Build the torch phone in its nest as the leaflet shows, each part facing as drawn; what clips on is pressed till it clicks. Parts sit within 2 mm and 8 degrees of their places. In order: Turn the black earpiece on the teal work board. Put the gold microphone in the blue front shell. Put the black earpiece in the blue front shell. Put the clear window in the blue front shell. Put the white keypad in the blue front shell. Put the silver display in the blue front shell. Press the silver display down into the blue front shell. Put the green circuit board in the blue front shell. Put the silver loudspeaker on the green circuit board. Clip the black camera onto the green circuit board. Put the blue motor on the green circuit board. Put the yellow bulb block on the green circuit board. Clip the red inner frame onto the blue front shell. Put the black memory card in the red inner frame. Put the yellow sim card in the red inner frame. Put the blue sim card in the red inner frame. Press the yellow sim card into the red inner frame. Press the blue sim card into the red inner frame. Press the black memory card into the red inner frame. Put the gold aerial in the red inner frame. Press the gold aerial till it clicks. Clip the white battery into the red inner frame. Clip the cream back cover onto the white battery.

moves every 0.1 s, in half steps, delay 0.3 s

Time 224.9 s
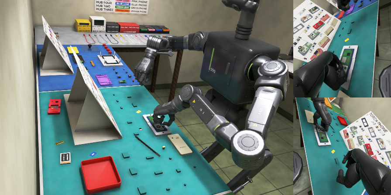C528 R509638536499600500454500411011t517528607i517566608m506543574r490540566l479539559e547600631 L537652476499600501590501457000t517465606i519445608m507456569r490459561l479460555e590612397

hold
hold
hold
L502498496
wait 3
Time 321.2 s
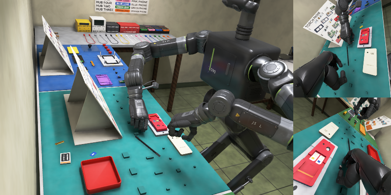C528 R510662470499600499535499406012t517527606i518564607m506543573r490540565l479539559e506600571 L547630425498600501588502453004t517467607i518439608m506457574r490460566l479461559e634590379

R501500503
R501502503
hold
R501502503
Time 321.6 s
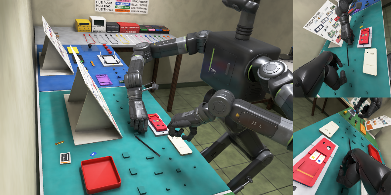C528 R510663470499600499535499406011t517529606i518565607m506543574r490540566l479539560e506601571 L547630425498600501588502453004t517467607i518439608m506457574r490460566l479461559e634590379

hold
Ri499501501
hold
Rt500499501
hold
Rt500502500i500498501
Rt500505500i500496501
hold
Ri500495500
Ri500495500
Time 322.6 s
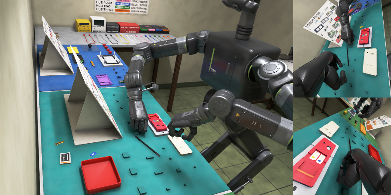C528 R510664470499600499535499406010t517529606i518565607m506543574r490540566l479539560e506601571 L547630425498600501588502453004t517467607i518439608m506457574r490460566l479461559e634590379

R500502504t500501500
Rt500502500i500495500
Rt501500500i500500501
Rt501501499i501498499m500500499r500500499l500500499
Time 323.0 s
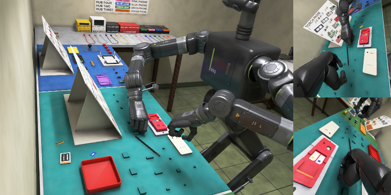C528 R510664469499600499535499406004t517534606i518561607m506543574r490540566l479539560e506601571 L547630425498600501588502453004t517467607i518439608m506457574r490460566l479461559e634590379

Rt501502498i501497498m500500497r500500497l501500497
hold
R500500504t500504498i500496499m500500497r500500497
R501496503t500503499m500500497r500500497l500500498
